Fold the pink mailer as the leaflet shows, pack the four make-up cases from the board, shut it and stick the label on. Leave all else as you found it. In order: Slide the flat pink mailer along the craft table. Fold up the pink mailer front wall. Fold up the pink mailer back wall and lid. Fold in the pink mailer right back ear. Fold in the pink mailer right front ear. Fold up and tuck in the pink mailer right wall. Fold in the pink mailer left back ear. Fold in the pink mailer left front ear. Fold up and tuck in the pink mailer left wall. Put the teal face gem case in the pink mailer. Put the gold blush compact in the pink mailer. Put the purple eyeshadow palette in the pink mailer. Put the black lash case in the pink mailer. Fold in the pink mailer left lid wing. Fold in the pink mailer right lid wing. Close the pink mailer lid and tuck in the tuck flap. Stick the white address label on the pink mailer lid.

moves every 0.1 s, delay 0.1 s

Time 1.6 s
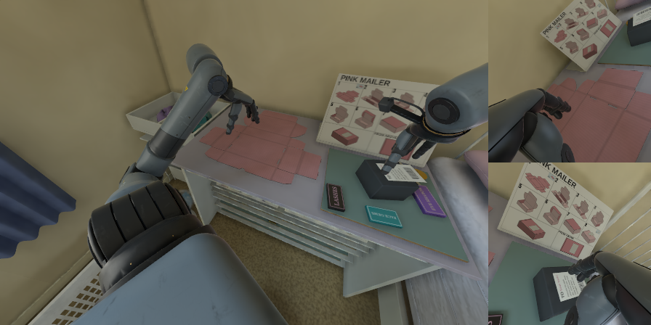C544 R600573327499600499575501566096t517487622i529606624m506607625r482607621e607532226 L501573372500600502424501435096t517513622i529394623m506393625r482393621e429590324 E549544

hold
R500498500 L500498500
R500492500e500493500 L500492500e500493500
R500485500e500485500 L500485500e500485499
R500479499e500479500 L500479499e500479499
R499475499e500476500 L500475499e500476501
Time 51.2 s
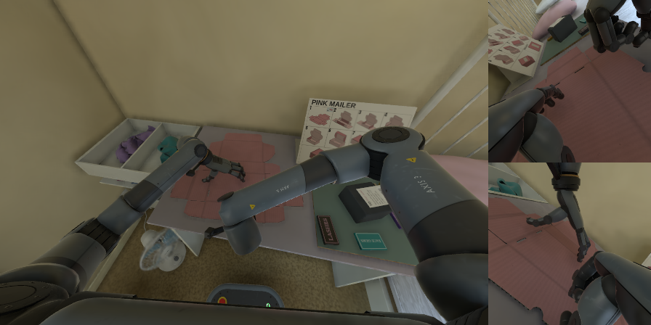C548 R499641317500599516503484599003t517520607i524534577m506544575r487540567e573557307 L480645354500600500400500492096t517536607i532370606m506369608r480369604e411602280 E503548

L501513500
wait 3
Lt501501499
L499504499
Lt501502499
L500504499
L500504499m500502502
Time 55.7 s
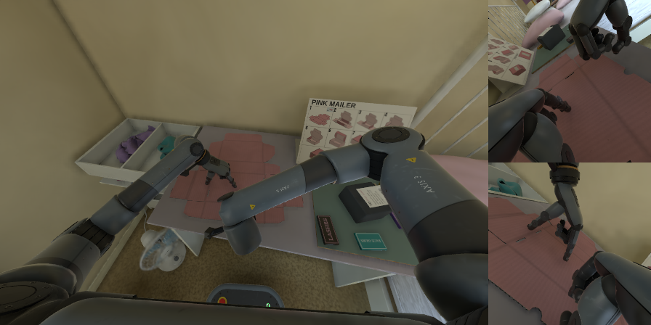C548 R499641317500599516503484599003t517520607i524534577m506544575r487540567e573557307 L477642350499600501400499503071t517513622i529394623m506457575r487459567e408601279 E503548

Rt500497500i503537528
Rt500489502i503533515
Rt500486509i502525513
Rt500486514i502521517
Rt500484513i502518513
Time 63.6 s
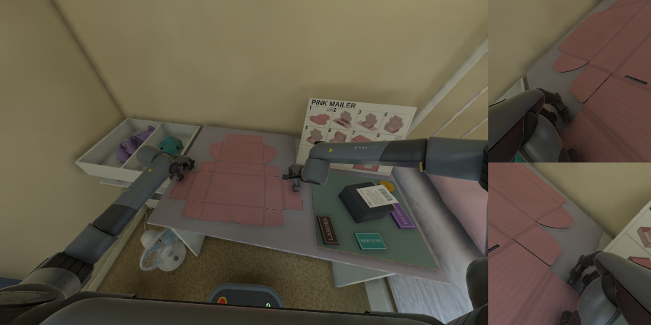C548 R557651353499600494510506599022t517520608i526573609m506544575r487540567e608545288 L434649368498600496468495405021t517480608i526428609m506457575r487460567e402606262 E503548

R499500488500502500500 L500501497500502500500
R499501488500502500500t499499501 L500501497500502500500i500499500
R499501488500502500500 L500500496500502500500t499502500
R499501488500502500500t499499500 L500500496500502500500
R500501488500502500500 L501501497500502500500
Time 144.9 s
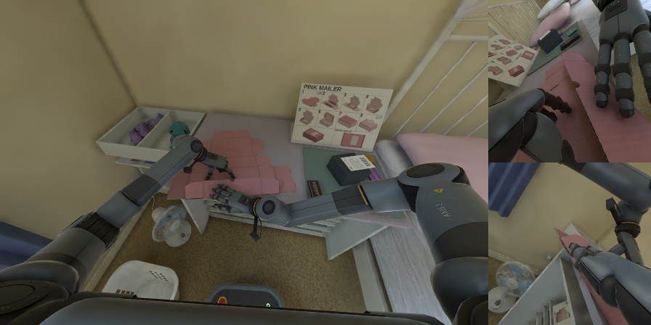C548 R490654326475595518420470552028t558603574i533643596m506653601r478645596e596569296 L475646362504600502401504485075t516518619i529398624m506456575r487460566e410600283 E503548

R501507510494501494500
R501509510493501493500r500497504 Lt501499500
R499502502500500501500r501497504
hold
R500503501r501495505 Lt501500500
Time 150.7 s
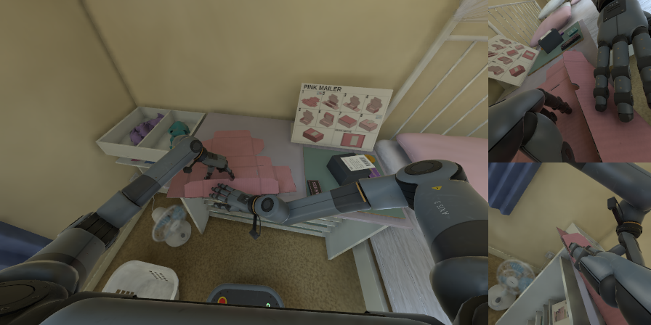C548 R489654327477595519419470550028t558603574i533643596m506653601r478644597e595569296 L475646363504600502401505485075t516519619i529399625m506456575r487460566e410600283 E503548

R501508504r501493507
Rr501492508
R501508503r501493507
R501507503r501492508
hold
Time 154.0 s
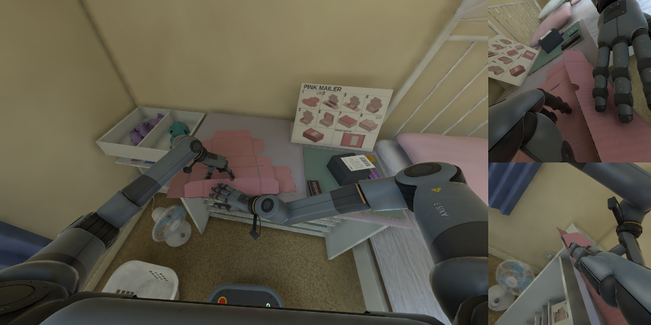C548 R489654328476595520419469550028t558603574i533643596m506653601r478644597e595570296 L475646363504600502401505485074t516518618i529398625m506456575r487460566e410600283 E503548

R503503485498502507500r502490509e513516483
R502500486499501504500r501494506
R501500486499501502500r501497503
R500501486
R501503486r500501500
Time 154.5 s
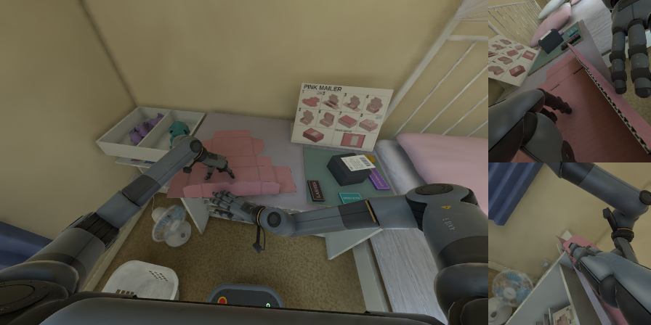C548 R490654319467592521424461552028t558603574i533643596m506653601r479634607e601577288 L475646362504600502401505485074t516518618i529398625m506456575r487460566e410600283 E503548

R501504486r500506495
R501506486r499508493
R501507487r499508492
R501510488e499504498
R501510490e498505499
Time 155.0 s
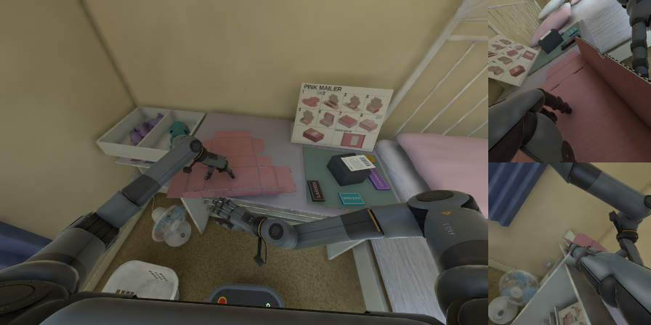C548 R490656311467592520424461552028t558603574i533643596m506653601r478643599e603579285 L475646362504600502401505485074t516518618i529399625m506456575r487460566e410600283 E503548

R500507495r500501499e499504498
Re500502499
Lt501499500
hold
R500501501
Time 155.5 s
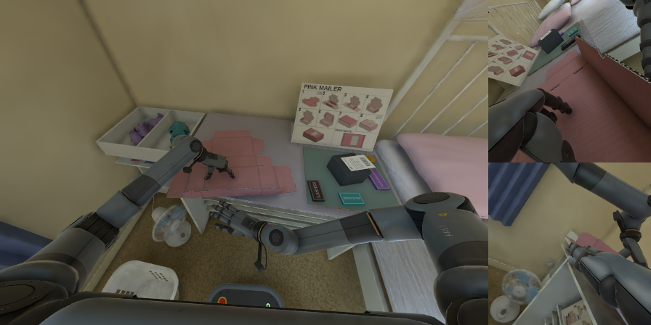C548 R490658309467592520424461552028t558603574i533643596m506653601r478644597e602581285 L475646362505600502401505485074t517518618i529399625m506456575r487460566e410600283 E503548

hold
Lt500499501
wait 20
Lt500498500
hold
Lt499499501
Lt499499501
hold
hold
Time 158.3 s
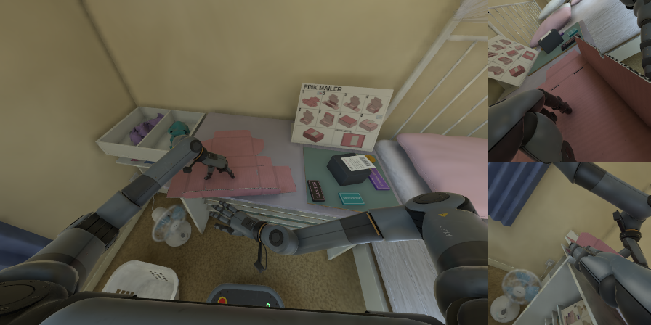C548 R490659308467592520424461552028t558603574i533643596m506653601r478644597e602581285 L475646362505600502401505485074t516518618i529399625m506456575r487460566e410600283 E503548

hold
hold
hold
hold
hold
hold
Lt501499500
hold
hold
Lt500499501
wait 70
Lt499498500
hold
R505491499499499498500 L497507497
R513478495497499495500 L498496497499499505500t500499501
R518469492497498494500 L499487495499496505500
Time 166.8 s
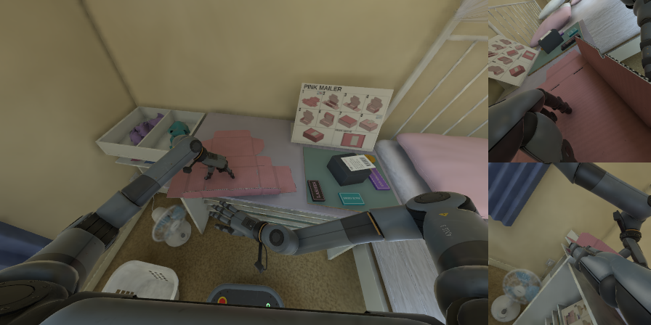C548 R491657308468593520423463552028t558603574i533643596m506653601r478644597e603579285 L475646362504600502401504485073t516517618i529399625m506456575r487460566e410600283 E503548

R518467491497498494500e513458504 L500481492499492504500t501498503
R518467490497498494500e511456502 L501479491500490502500t501497503i501492499
R518468490497498494500e510455499 L501480491500489502500t501497502i501487497
R521474500497498494500 L501480492500489502500i501488497
R526483513497498495500 L501481492499489501500
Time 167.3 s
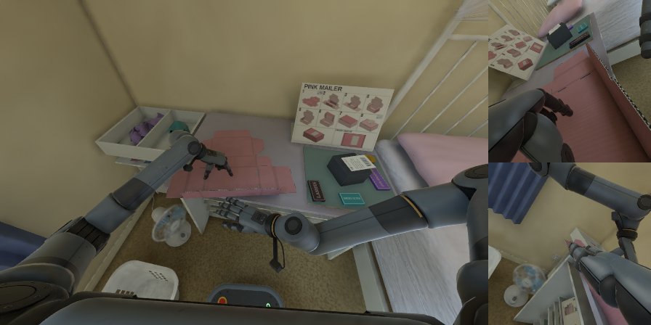C548 R502640302478597514418474551028t558603574i533643596m506653601r478644597e610557285 L475637358499600501404499470068t517513622i528401626m506456575r487460566e406599279 E503548

R529489521498498496500 L501481491499489501500
R530490522498497496500 L502482491500489501500
R530490522497497495500 L503486492500489501500
R530490523497498495500 L504492492499489501500
R530490523498498496500 L505495493500489500500
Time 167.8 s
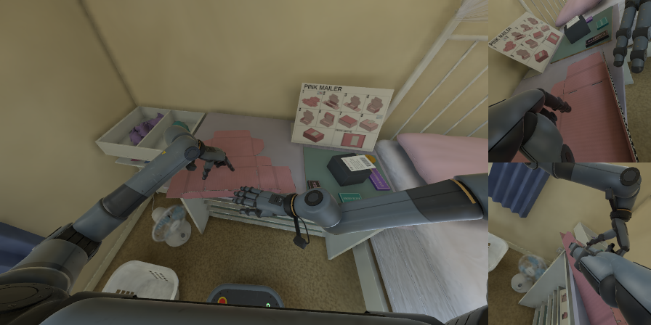C548 R517633312486599508414483548028t558603574i533643596m506653601r478644597e616540277 L476627353497600500413497451071t517513622i529395624m506456575r487460566e403600275 E503548

R530490522498498496500 L505496494500489500500
R530490522497498496500 L506496493500488500500
R530490522497498495500 L506495493500489500500
R531494523498500495500 L505496493500489500500
R530498525498501495500 L505496493500489500500
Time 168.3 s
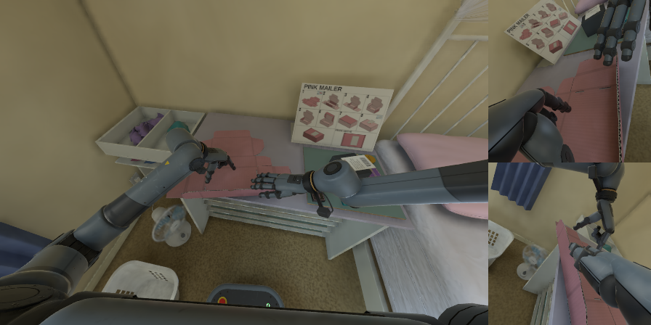C548 R534627323493600503411492545028t558603574i533643596m506653601r478644597e616527272 L479624349497600499425497434071t517513622i529395624m506456575r487460566e404602273 E503548

R530501525497502496500e497496502 L506496493500489500500
R529501525497502496500e499501502 L505495494500489500500
R530501525498503496500e500503502 L505495493500489500500
R529500525498503495500e500505503 L506495493500489500500
R529500524498502495500e501507503 L505496493500489500500
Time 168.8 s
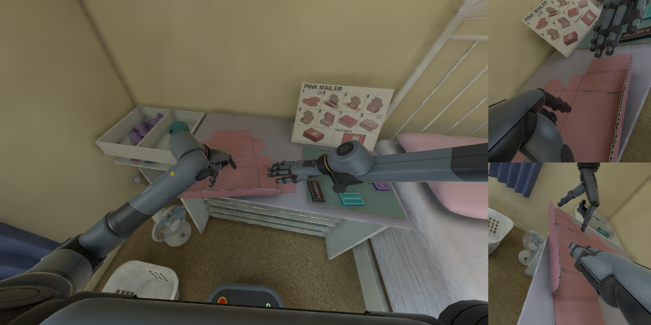C548 R550627336500600499412500548028t558603574i533643596m506653601r478644597e616525272 L482622346498600498441497419071t517513622i529395624m506456575r487460566e406605271 E503548

R530500525498502496500e501509504 L505496493500489501500
R530500525498502496500e500510505 L506495493500488501500
R529501524498502496500e500511506 L506495494500489500500
R519500517498502497500e499509504 L504497495500492500500
R508500507e499504502
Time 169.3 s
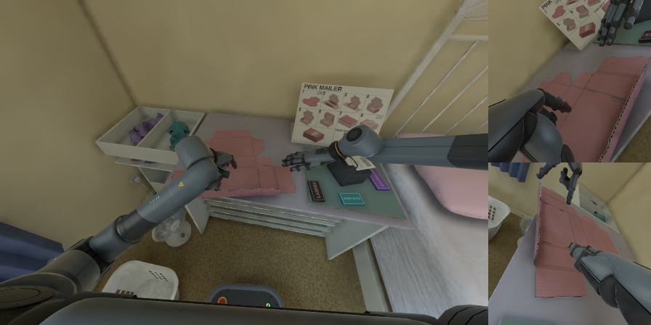C548 R567627349508600495415509551028t558603574i533643596m506653601r478644597e616530274 L485619342498600498459497409071t517513622i529395624m506456575r487460566e410608270 E503548

R501500501
hold
hold
hold
R500500499
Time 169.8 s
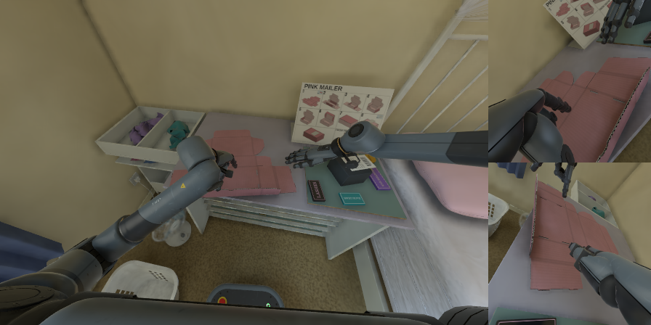C548 R569626351509599494415511552028t558603574i533643596m506653601r478644597e616530274 L485618342498600498462497407071t517513622i529395624m506456575r487460566e411608271 E503548

R500499498
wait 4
R500500500
hold
hold
hold
Lm500499508r500501503
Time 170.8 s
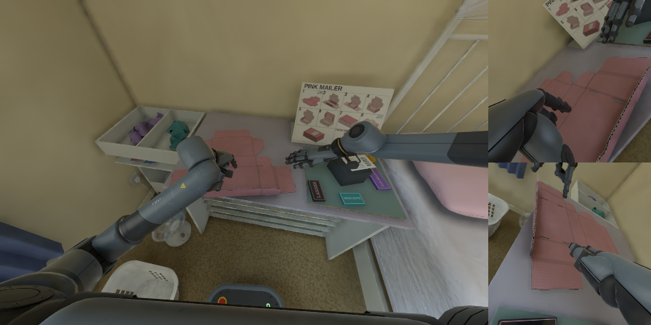C548 R569626351509599494415511552028t558603574i533643596m506653601r478644597e616530274 L485618342498600498462497407071t517513622i529395624m506456575r487460566e411608271 E503548

Li500499500m500494527r501503519
Lm500468545r499481545
Lm500446539r496447550
Lm500451520r495434531
Lm500471503
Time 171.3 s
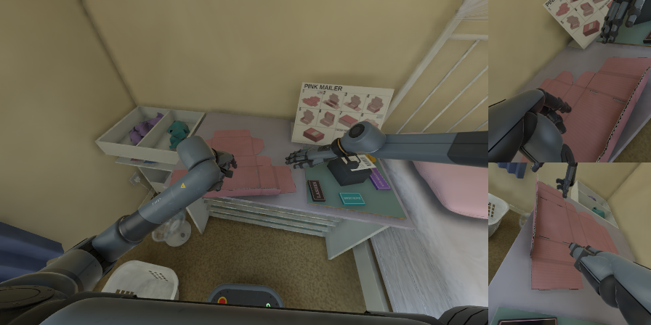C548 R569626351509599494415511552028t558603574i533643596m506653601r478644597e616530274 L485618342498600498462497407091t517513622i529395624m506416624r485427620e411608271 E503548

Lm500484499
Lr499493499
Rt505494502 Lm500495500
Rt503493503
Rt502492503
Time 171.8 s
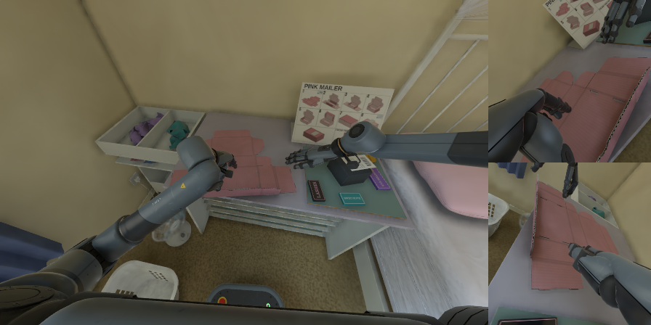C548 R569626351509599494415511552031t560600575i533643596m506653601r478644597e616530274 L485618342498600498462497407096t517513622i529395624m506393624r482393621e411608271 E503548

Rt501491502
Rt500490502
Rt497491501
Rt495494501
Rt494497501
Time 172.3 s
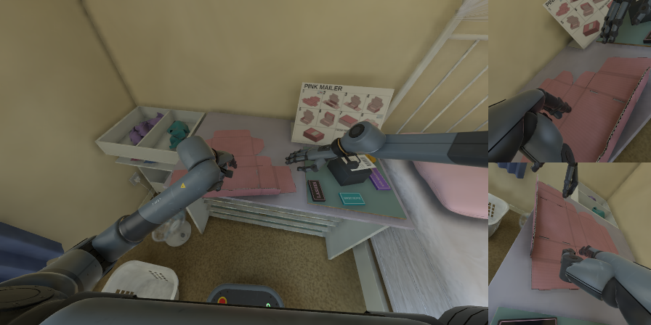C548 R569626351509599494415511552044t559587578i533643596m506653601r478644597e616530274 L485618342498600498462497407096t517513622i529395624m506393624r482393621e411608271 E503548

Rt494498501
Rt495498502
Rt496498502
Rt496499503
Rt496499503
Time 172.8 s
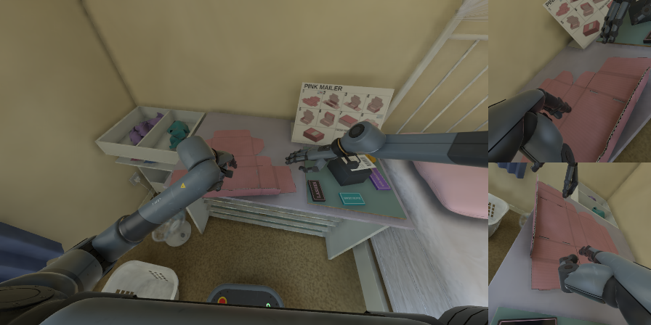C548 R569626351509599494415511552048t550583581i533643596m506653601r478644597e616530274 L485618342498600498462497407096t517513622i529395624m506393624r482393621e411608271 E503548

Rt496499503 L501501499500497500500t500496501i500504501m500505500r500505500
Rt496499502 L504504495500491500500t500490502i499510501m500511500r501510500
Rt496499502 L506507491501486500500t500490501i499510500m500513500r501511500
Rt496499502 L508508490502483499500t500488500i499508499m500512500r501511500
Rt496500502 L508509491502483500500t500488500i499508499m500512500r501511500
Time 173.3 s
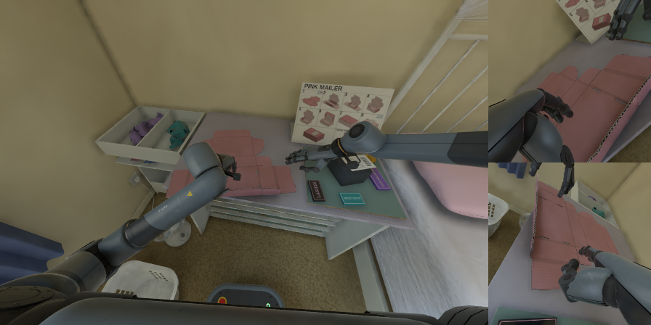C548 R569626351509599494415511552049t544582585i533643596m506653601r478644597e616530274 L487620339498600498477498403080t517503624i528407625m506405624r483404621e413610270 E503548

Rt496500502 L507510492502484500500t500487500i499511500m500512500r501511500
Rt495500501 L505513494501487500500i500504500m500502500
Rt495500501 L503517497500490500500t500499500m500501500r500500499
Rt495500501 L502520499500493500500t500498500i500503500m500503500r500503500
Rt495500501 L502521500500496500500t500486499i499509500m500506500r500504500
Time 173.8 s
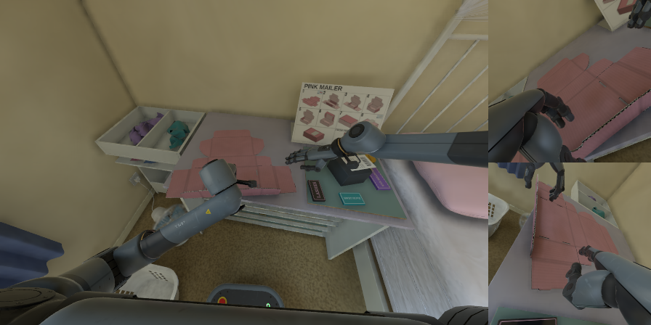C548 R569626351509599494415511552049t536582588i533643596m506653601r478644597e616530274 L490628336499600500501500400059t517490624i527415625m506415624r484415621e419614267 E503548

Rt495500502 L501521500500498500500t499500500i500501500m500501500r500501500
Rt495500502 L500520501t500501500i500500499m500501500r500502500
Rt496500503 L500520501i500498500r500501500e496499494
Rt497500503 L500521501e496499495
L500518500e497500495
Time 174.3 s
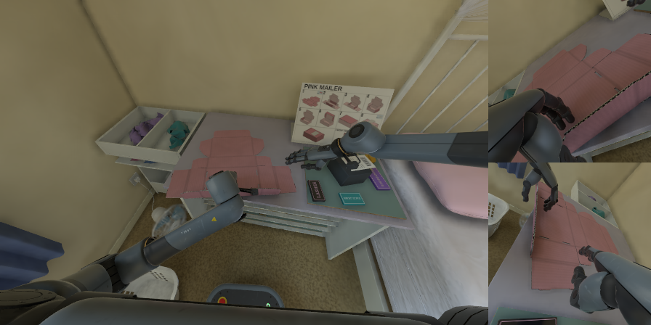C548 R569626351509599494415511552049t529582591i533643596m506653601r478644597e616531274 L490639337499600500504500400052t517487624i527419625m506419624r484418621e419616263 E503548

L500510499
hold
hold
Lt500498500i500502500m500502500r500502500
Lt500495500i500505500m500505500r500505500
hold
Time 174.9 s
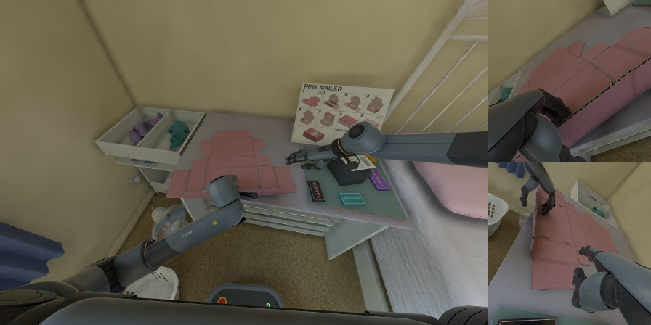C548 R569626351509599494415511552049t528582593i533643596m506653601r478644597e616530274 L490643337499600500504500400050t517486624i527420625m506420624r484420621e418616262 E503548

Lt500496500i500505500m500505500r500505500
Lt500496500i499506500m500505500r500505500
Li499506500m500505500r500505500
Lt500496500i499506500m500505500r500505500
Lt500496500i499506500m500505500r500505500
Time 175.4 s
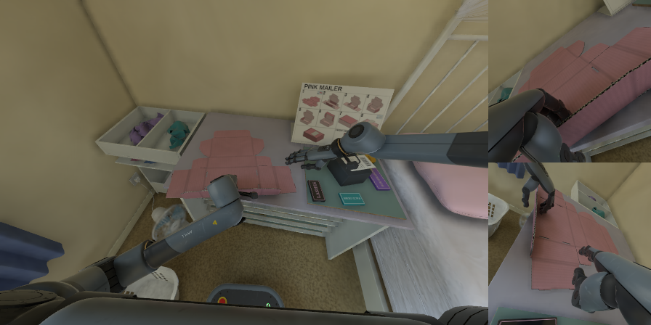C548 R569626351509599494415511552049t528582593i533643596m506653601r478644597e616530274 L490643337499600500504500400035t517480624i526429625m506428624r485428621e418616262 E503548

Lt500496500i499506500m500505500r500505500
Lt500496500i499506500m500505500r500505500
Lt500496500i499506500m500505500r500505500
Lt500495500i499506500m500505500r500505500
Lt500495500i499507500m500505500r500506500
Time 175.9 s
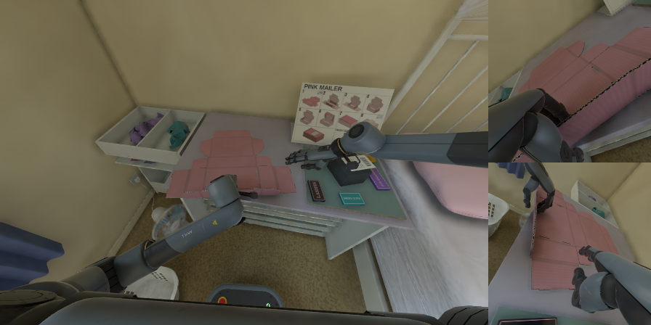C548 R569626351509599494415511552049t528582593i533643596m506653601r478644597e616530274 L490643337499600500504500400020t517474624i525438625m506436625r486436621e418616262 E503548

Lt500495500i499507500m500505500r500506500
Lt500495500i499507499m500505500r501506500
Lt500495500i500503499m500505500r501506500
Lt500495500m500505500r501506500
Lt500495500m500505500
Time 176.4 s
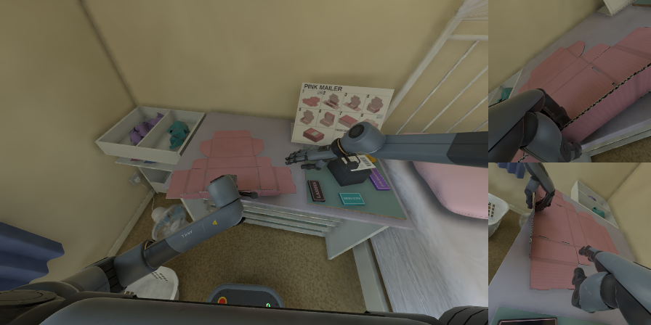C548 R569626351509599494415511552049t528582593i533643596m506653601r478644597e616530274 L490643337499600500504500400005t517466624i524446625m506444625r487445621e418616262 E503548

Lt500495500m500504500
Lt501489496i500506498m500502498r500504499
Lt503476489i499514494m500506496
Lt505464481i498520490m500510494r501507497
Lt505465481
L499500500500499500500t505465481i498520490m500511495r501507497
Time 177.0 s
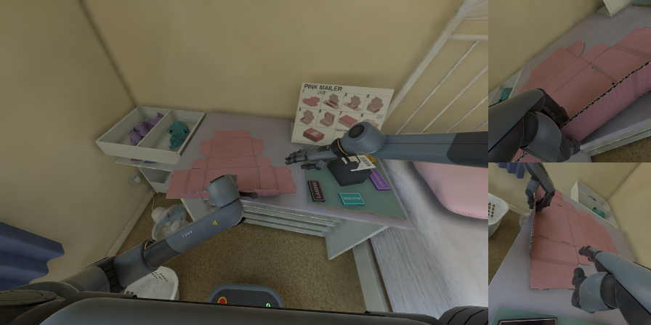C548 R569626351509599494415511552049t528582593i533643596m506653601r478644597e616530274 L490643337499600500504500400000t517462623i524448624m506447624r487448621e418616262 E503548

hold
Lt506465481
hold
hold
L499499497501502500500
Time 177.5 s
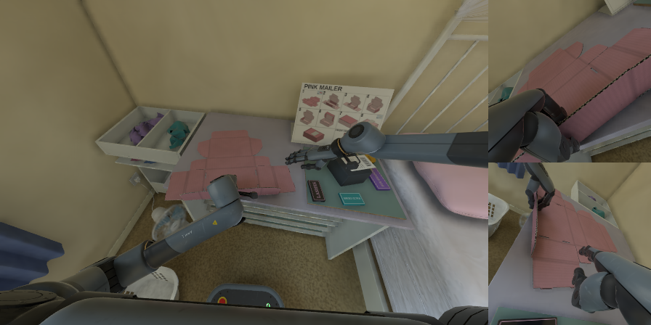C548 R569626351509599494415511552049t528582593i533643596m506653601r478644597e616530274 L490643337499600500505500400000t517462623i524448624m506448624r487449621e418616262 E503548

L498499495502503500500
L497499493503503500500
L497500493503503500500
L497500493502504500500
L497500493502504499500
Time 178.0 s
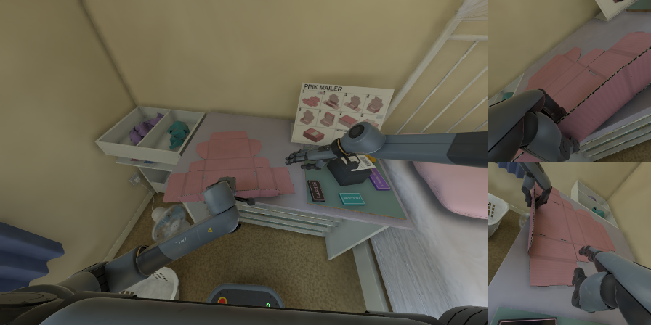C548 R569626351509599494415511552049t528582593i533643596m506653601r478644597e616530274 L489643334499600505499505400000t517461623i524448624m506448624r487450621e415615259 E503548

L496500493502504499500
L497500493502504500500
L497500493503503500500i498521488
L496500493503503500500
L496500494502504500500
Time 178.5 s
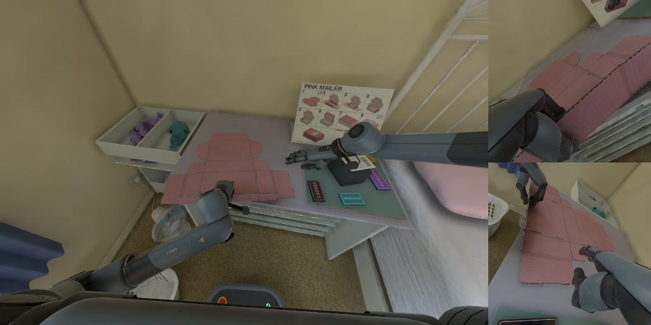C548 R569626351509599494415511552049t528582593i533643596m506653601r478644597e616530274 L487643330500600510492510401000t517461623i524448624m506449624r487451621e410614254 E503548

L497500494502504500500
L497500493503504500500
L497499493503504500500
L497500493502503500500
L497500493502503499500
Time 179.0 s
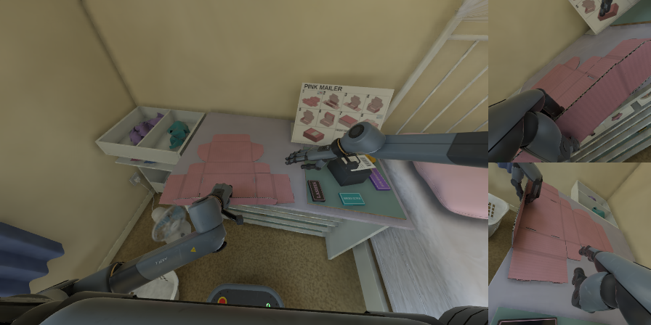C548 R569626351509599494415511552049t528582593i533643596m506653601r478644597e616530274 L485642327501599514485514402000t517461623i524447624m506449624r487451620e404611250 E503548

L496500493502504499500
L497499494502504500500
L498499496502502500500
hold
hold
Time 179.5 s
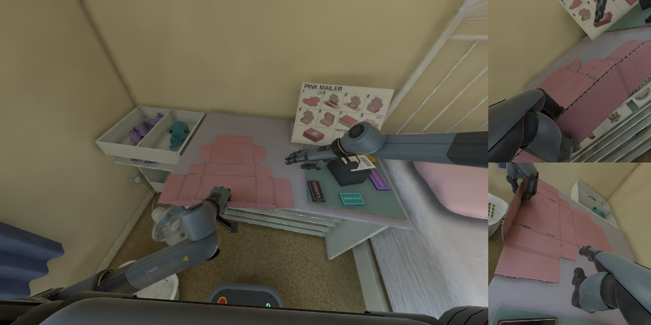C548 R569626351509599494415511552049t528582593i533643596m506653601r478644597e616530274 L484642324502598518480518404000t517461623i524447624m506449624r487451620e400609246 E503548

hold
L500502500503500500500
L499503499505500499500
L499504497506500498500
L499505497506500498500e496497490
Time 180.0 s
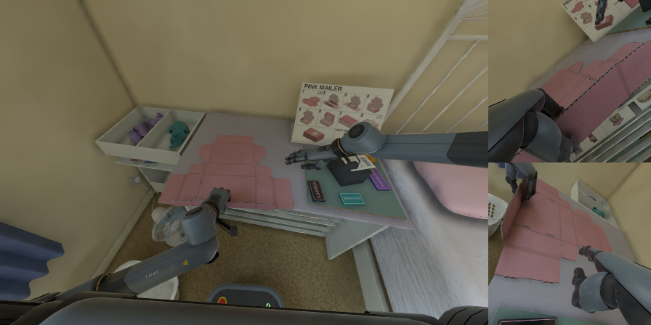C548 R569626351509599494415511552049t528582593i533643596m506653601r478644597e616530274 L484643324504597523481523405000t517461623i524447624m506449624r487451620e400609244 E503548

L499506497506500499500t505467482i498523488m500509495
L499507497506500499500
L499507497506500499500
L499507497506500499500
L499506498506500498500
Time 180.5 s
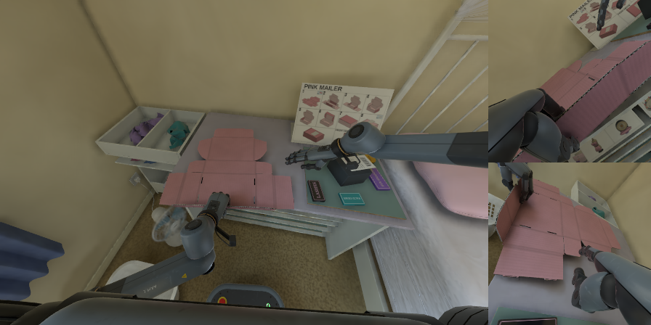C548 R569626351509599494415511552049t528582593i533643596m506653601r478644597e616531274 L484645323506594534481535408000t517461622i524447624m506449624r487451620e399608238 E503548

L499507498506500498500
hold
hold
hold
R498506510501500501500
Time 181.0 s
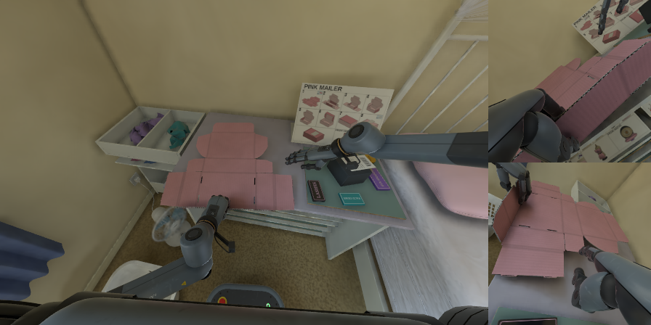C548 R569626351509599494415511552049t528582593i533643596m506653601r478644597e616531274 L484647323508591541482541411000t517461623i524447624m506449624r487451620e399608234 E503548

R496511519502499502500
R495513523501499502500
R495512523501499502500
R495512523502499502500
R495513522502499502500
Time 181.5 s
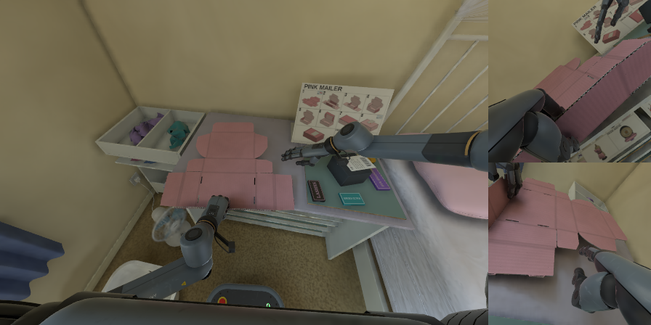C548 R567632361506600496414507551049t528582593i533643596m506653601r478644597e613537281 L484647322508591541482541411000t517461622i524447624m506449624r487451620e399608234 E503548

R495513523502499503500
R495512523503499503500
R494513521503500502500
R492514519502500502500
R489516517502500503500
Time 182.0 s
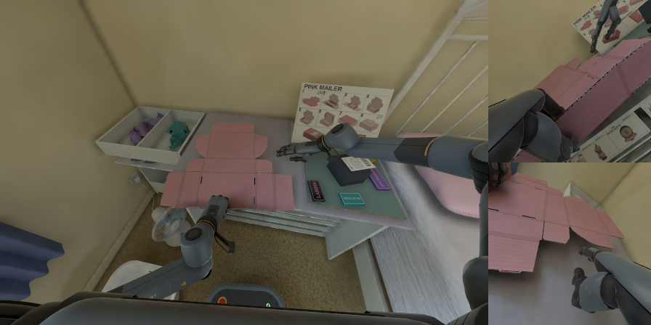C548 R563639373501600499413501550049t528582593i533643596m506653601r478644597e607547289 L484647322508591541482541411000t517461622i524447624m506449624r487451620e399608234 E503548

R486517515503500504500
R486518513503500504500
R485516513503500504500
R482511514
R479506514
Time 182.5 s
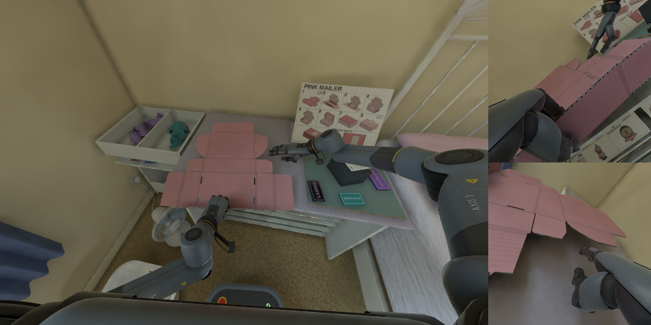C548 R556648381494600503413493549049t528582593i533643596m506653601r478644597e600559294 L484647322507591541482541411000t517461623i524447624m506449624r487451620e399608234 E503548

R477501513
R478500512
R486499508
Lt505467483i498524487
hold
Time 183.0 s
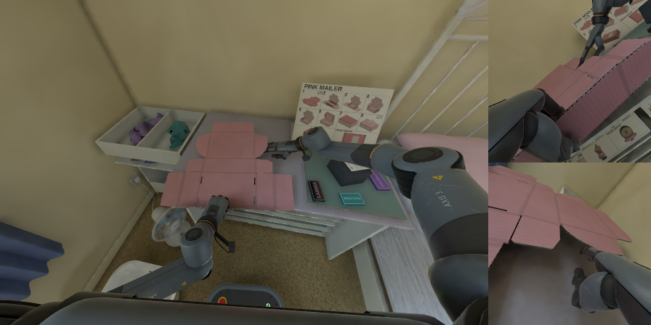C548 R546648387494600504413493549049t528582593i533643596m506653601r478644597e592563299 L484647322508591540482541411000t517461623i524447624m506449624r487451620e399608234 E503548

hold
R500498505500496500500 L500500501498500501500
R498494509500493499500 L500498502496500501500
R497491509499493499500 L500497502495500501500
R498489506499493499500 L500497502496500501500
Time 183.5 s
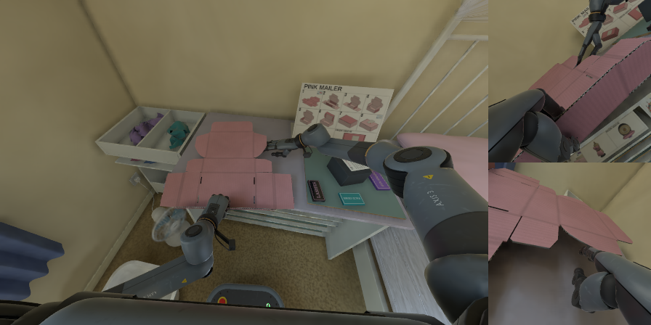C548 R546647389495600503410494544049t528582593i533642597m506653601r478644597e588564300 L484646323507593537482538409000t518461623i524447624m506449624r487451620e399608235 E503548

R500486503500493499500 L500496501496500501500
R501485500500494499500 L501495501495500501500
R501486498500495499500 L500496501495500501500
R501486497499494499500 L500497501496500501500
R500486497499493499500 L500497501496501502500m500508495r500502499
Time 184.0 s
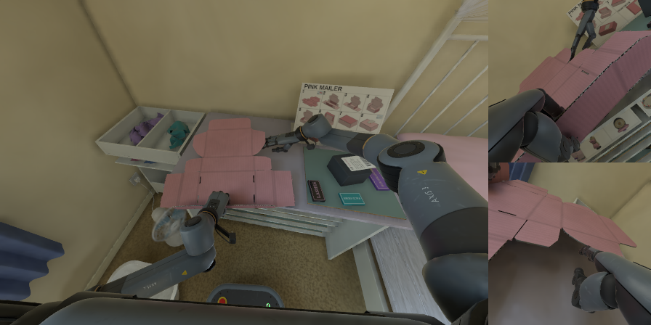C548 R546640390496600502406496533049t528582593i533642597m506653601r478644597e585562302 L484645323505595529482530406000t518461623i524447624m506450624r487452620e399608239 E503548

R500486497500493499500 L501497502495501502500
R500487497500493499500 L501496502495500501500
R500487497500492500500 L501496502495500501500i498525486m500506496r500502499
R499489496499491500500 L500497501495500501500
R500490497499492499500 L500497501496501501500
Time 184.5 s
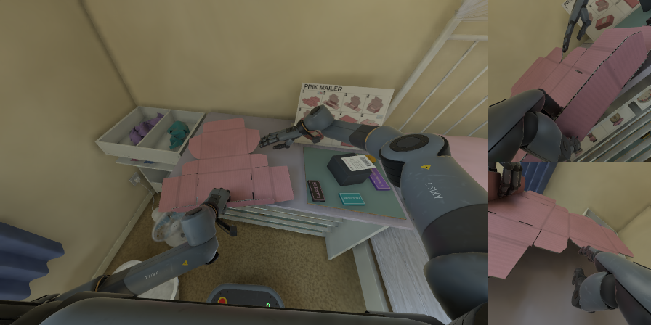C548 R546633388497600501402497519049t528582593i533642596m506652602r478644597e584559303 L484643324503598521481521404000t518461623i524447624m506450623r487454619e400609243 E503548

R500494498 L501498501497501501500
R500497499
hold
Lt503467483m500506497
R499501500
